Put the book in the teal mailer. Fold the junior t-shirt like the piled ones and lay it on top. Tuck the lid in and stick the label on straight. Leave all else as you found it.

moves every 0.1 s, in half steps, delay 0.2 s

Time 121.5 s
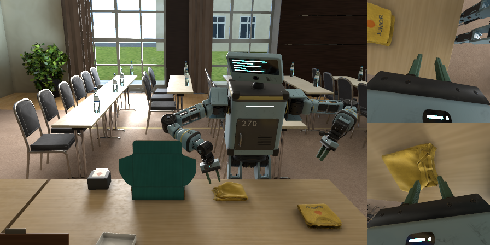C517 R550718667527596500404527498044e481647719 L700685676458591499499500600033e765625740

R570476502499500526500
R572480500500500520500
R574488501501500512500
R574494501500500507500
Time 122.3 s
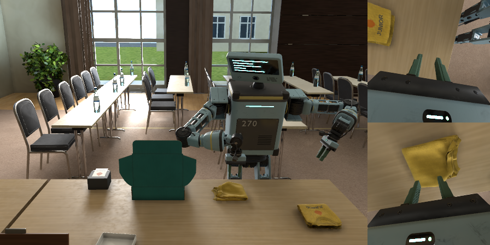C517 R578710668499600500400499499044e505659691 L700686676458591499499500600033e765625740

hold
hold
R508510497
R517522496
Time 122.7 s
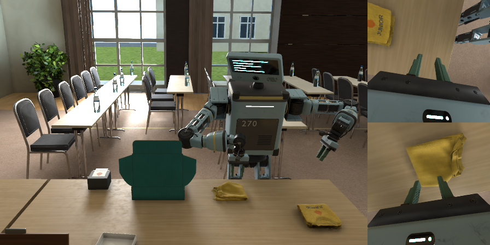C517 R581710668500600500400500499044e507660690 L700686676458591499499500600033e765625740

R525536494
R531546495
R530552493
R525554494
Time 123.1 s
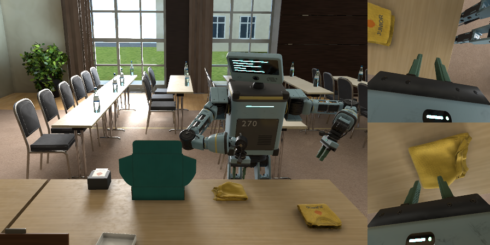C517 R584715667500600500400500499044e510663689 L700686676458591499499500600033e765625740

R519556496
R515556497
R508546497
R503534498
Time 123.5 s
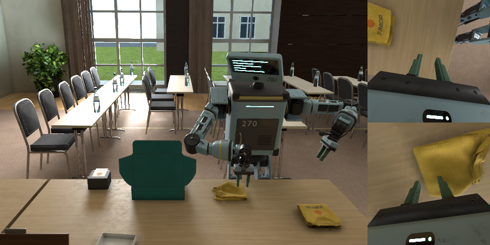C517 R590727666500600500400500499044e516669689 L700686676458591499499500600033e765625740

R502518499
hold
hold
hold
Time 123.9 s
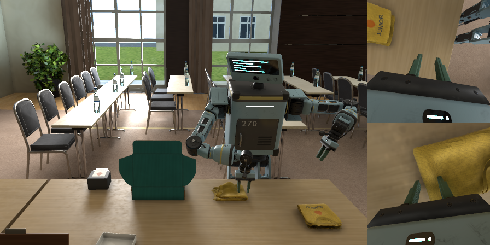C517 R591734665500600500400500498044e518672690 L700686676458591499499500600033e765625740

R500500500502500499500
hold
R500508500
R500516500
R500514500
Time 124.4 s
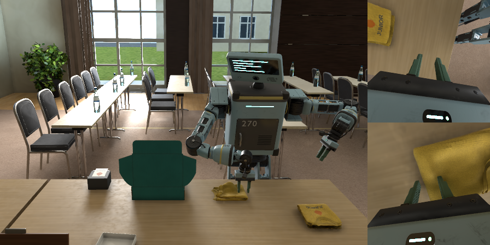C517 R591734665500600501400500499044e518672690 L700686676458591499499500600033e765625740

R500508500
hold
R500504500
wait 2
R498502501
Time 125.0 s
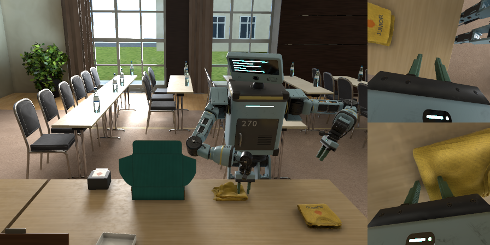C517 R592736665500600501400500499044e519673690 L700686676458591499499500600033e765625740

hold
R500504500
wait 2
R500504500499500498497
R500504500499500498497
R498502501502500499497
R500502500502500499497
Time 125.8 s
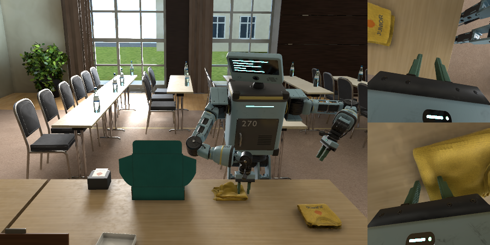C517 R592736665500600500400500499042e519673690 L700686676458591499499500600033e765625740

hold
R501504502499500498497
hold
R501502502500500500497
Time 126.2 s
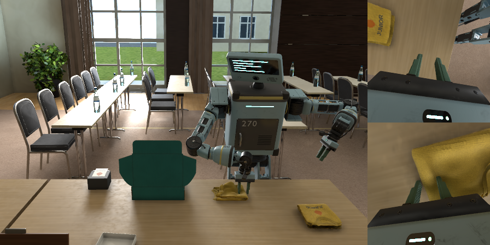C517 R591736665500600500400500499036e518673690 L700686676458591499499500600033e765625740

hold
R501504502502498499497
hold
R501504502500500497497
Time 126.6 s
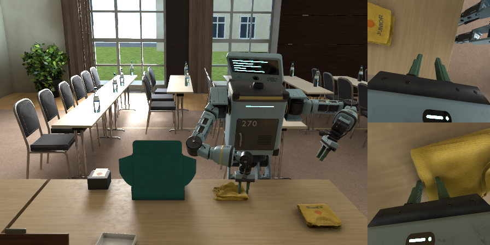C517 R591736665500600500400500499031e519673690 L700686676458591499499500600033e765625740

hold
R501502502500500500497
hold
R501504502502500499497
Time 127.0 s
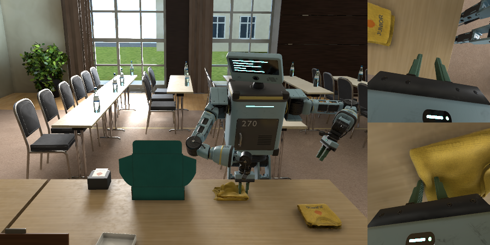C517 R591736665500600500400500499026e518673690 L700686676458591499499500600033e765625740

hold
R501504502499500498497
hold
R501502502502500499497
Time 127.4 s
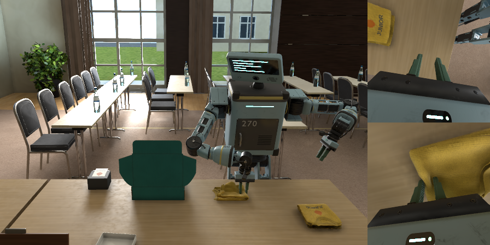C517 R591736665500600500400500499022e518673690 L700686676458591499499500600033e765625740

hold
R500504500500500500497
hold
R501504502500500500497
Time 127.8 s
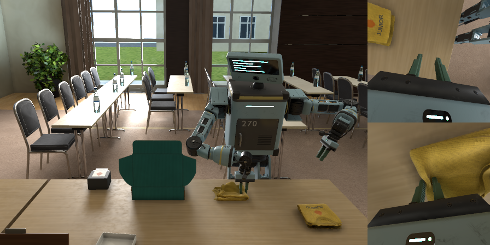C517 R592736665500600500400500499017e518673690 L700686676458591499499500600033e765625740

hold
R498504501502500499497
hold
R498504501500500500497
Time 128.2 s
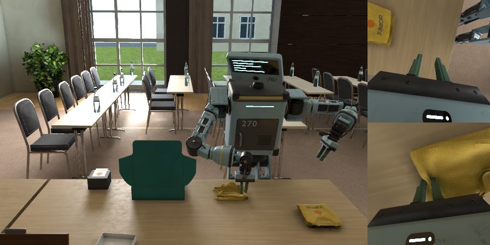C517 R592736665500600500400500499013e519673690 L700686676458591499499500600033e765625740

hold
R500502500500500500497
R500504500
hold
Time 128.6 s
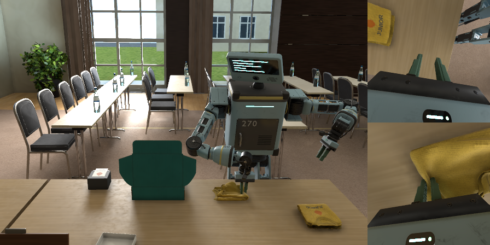C517 R591736665500600500400500499009e518673690 L700686676458591499499500600033e765625740

hold
R500504500502500499497
hold
R498504501500500500500
hold
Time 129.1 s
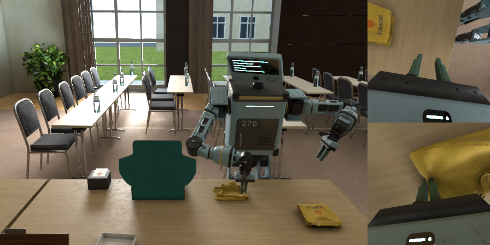C517 R592737665501600500400501499007e518673690 L700686676458591499499500600033e765625740

hold
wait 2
R500492500
R498480501
R494468499
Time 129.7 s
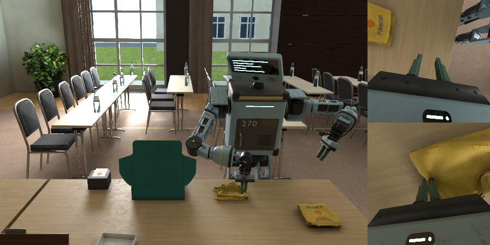C517 R592737665500600500400500499007e518673691 L700686676458591499499500600033e765625740

R493458497500500500490
R493452497
R490452497
R488452497
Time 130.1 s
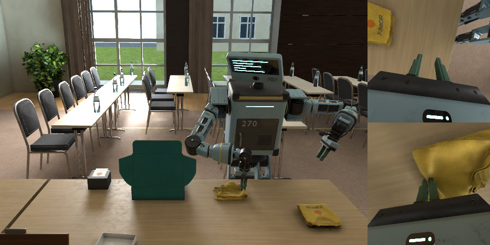C517 R591730665501600500400501499005e517671690 L700686676458591499499500600033e765625740

R489452495
R489454495
R488456497
R489462495
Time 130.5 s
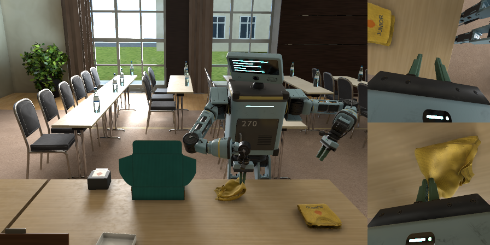C517 R588719664501600500400501499005e514666688 L700686676458591499499500600033e765625740

R493474497
hold
R500496500
hold
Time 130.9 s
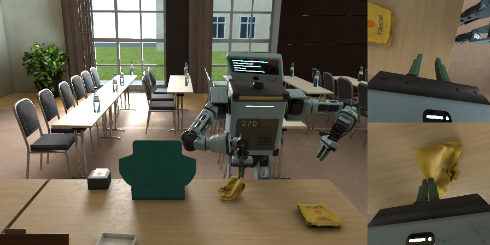C517 R586711663500600500400500499005e512663687 L700686676458591499499500600033e765625740

R500500500
hold
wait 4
R496488498
R493476497e493482493
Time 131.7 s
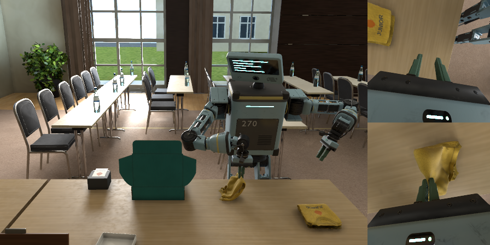C517 R586710663500600500400500499005e512663687 L700686676458591499499500600033e765625740

R488462497
R484452494
R483448493
R481448494501500502500e487460492
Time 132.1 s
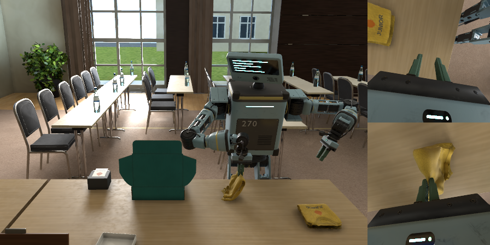C517 R584706663500600500400500498005e511660686 L700686676458591499499500600033e765625740

R482448496e483448490
R484446494e484452492
R484448494e484456494
R484450494e485452496
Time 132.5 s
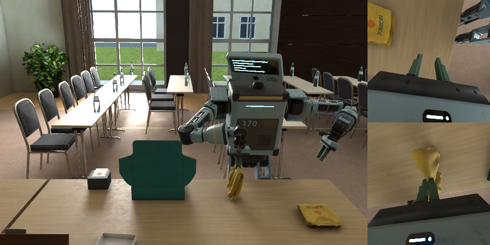C517 R580694662500600500400500498005e507651685 L700685676458591499499500600033e765625740

R487458495e489464498
R490472497e493480500
R494486499
R499494498
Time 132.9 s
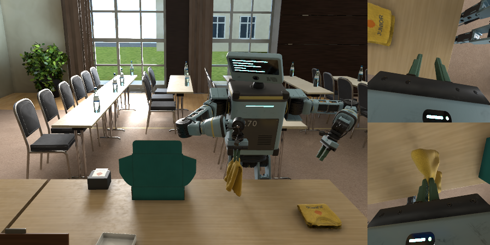C517 R577683661500600500400500498005e504642684 L700686676458591499499500600033e765625740

hold
hold
hold
hold
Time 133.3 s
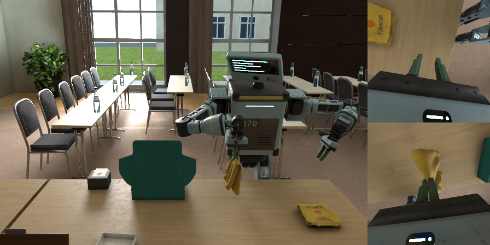C517 R576681660500600500400500498005e504641684 L700686676458591499499500600033e765625740

hold
hold
hold
hold
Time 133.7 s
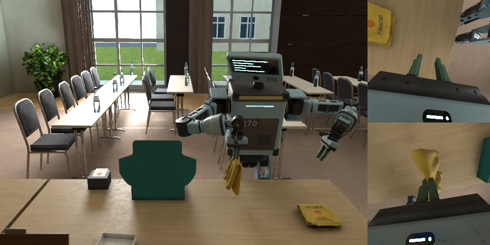C517 R576681660500600500400500498005e504641684 L700686676458591499499500600033e765625740

hold
hold
hold
hold
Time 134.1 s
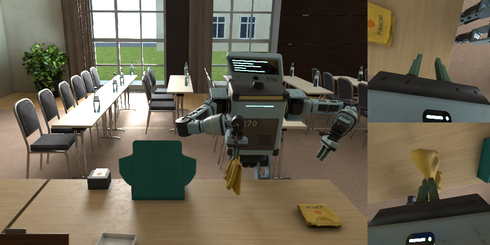C517 R576681660500600500400500498005e504641684 L700686676458591499499500600033e765625740

hold
hold
hold
hold
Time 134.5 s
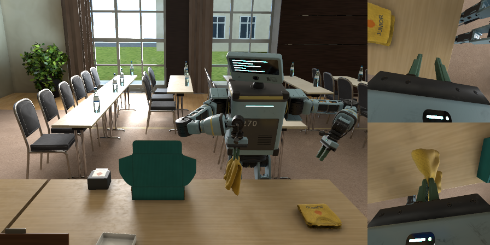C517 R576681660500600500400500498005e504641684 L700686676458591499499500600033e765625740

hold
hold
hold
hold
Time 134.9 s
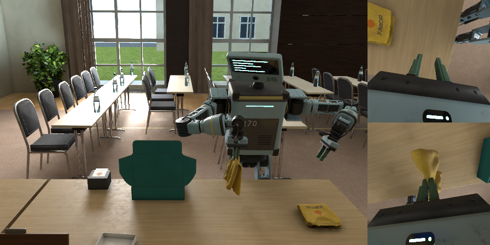C517 R576681660500600500400500498005e504641684 L700686676458591499499500600033e765625740

hold
hold
B499498500
B498493500
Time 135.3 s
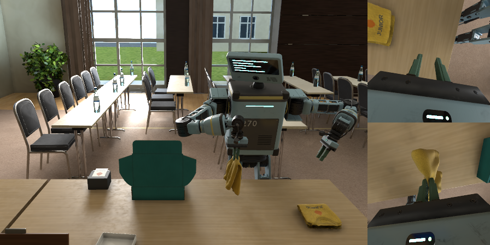C517 R576681660500600500400500498005e504641684 L700686676458591499499500600033e765625740

B497488500
B495482500
R496500501 B493477500
B492473500
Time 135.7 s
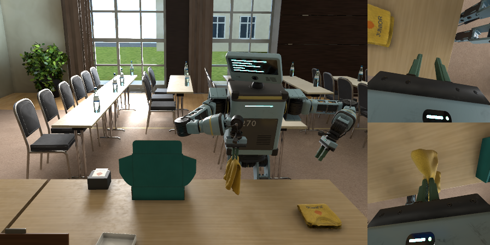C517 R574681661499600500400499498005e501641685 L698686676457591499499500600033e762625741

B492470500
B491468500
B490466500
B490465500
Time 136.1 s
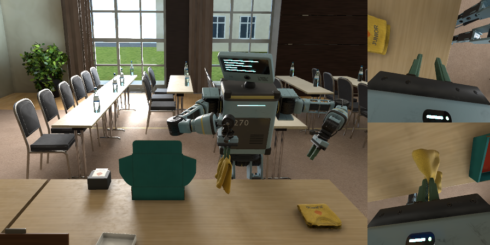C517 R562681664500600500400500498005e490641688 L686686680458591499499500600033e751625744

B490464500
B490465500
B491467500
B492470500
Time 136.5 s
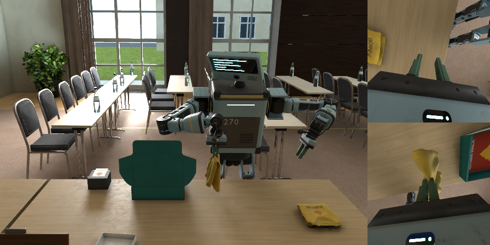C517 R546681669500600500400500498005e474641692 L671686684458591499499500600033e735625748

B492473500
B493478500
B495482500
B497487500
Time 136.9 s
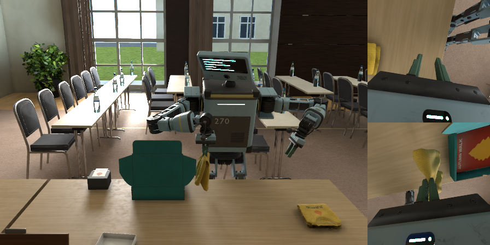C517 R532681673500600500400500498005e460641696 L657686688458591499499500600033e722625752

B498492500
hold
hold
hold
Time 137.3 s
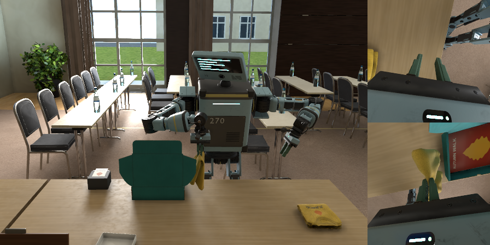C517 R526681674500600500400500498005e454641698 L650685690458591499499500600033e716625754

hold
hold
hold
hold
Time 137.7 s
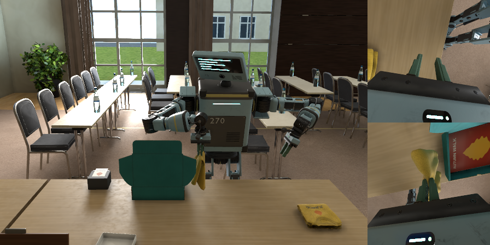C517 R527681674500600500400500498005e454641698 L651686690458591499499500600033e716625754

hold
hold
hold
hold
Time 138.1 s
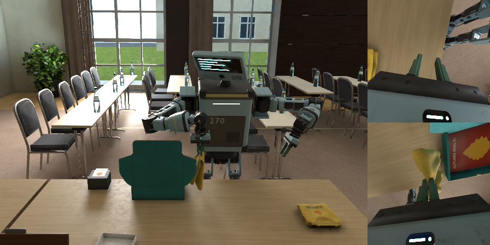C517 R527681674500600500400500498005e454641698 L651686690458591499499500600033e716625754

hold
hold
hold
hold
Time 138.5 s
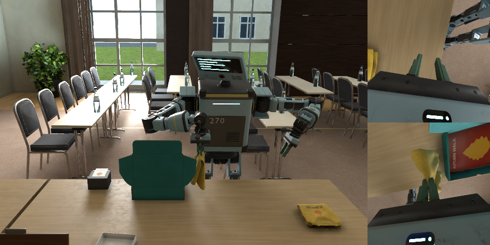C517 R527681674500600500400500498005e454641698 L651686690458591499499500600033e716625754

hold
hold
hold
hold
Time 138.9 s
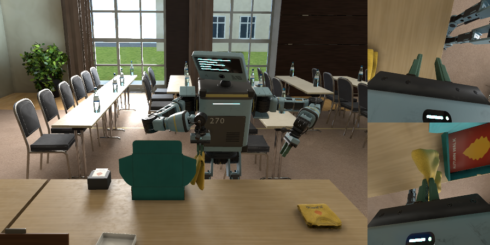C517 R526681674500600500400500498005e454641698 L651686690458591499499500600033e716625754

R497500500
R490506500
R477514499
R463522500
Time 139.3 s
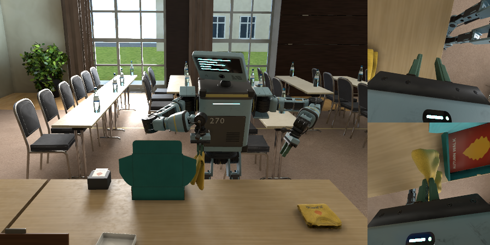C517 R526681674500600500400500498005e454640698 L651686690458591499499500600033e716625754

R453526499
R447530498
R447530498
R449530497
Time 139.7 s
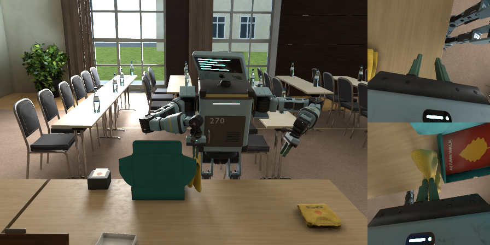C517 R519686674500600500400500498005e448642704 L651686690458591499499500600033e716625754

R449528497
R447530498
R449530497
R450530499
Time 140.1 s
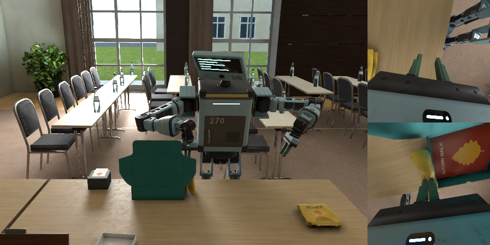C517 R507692673500600501400500498005e441642713 L651686690458591499499500600033e716625754

R448530500
R447530498
R450530499
R450530499
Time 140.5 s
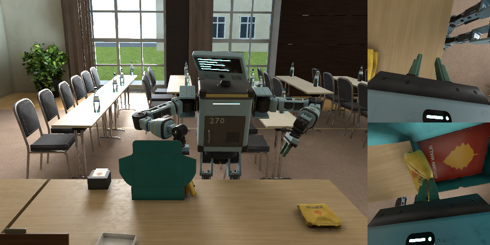C517 R496699673500600500400500498005e435642721 L651686690458591499499500600033e716625754

R447530498
R447530498
R450528499
R460524499
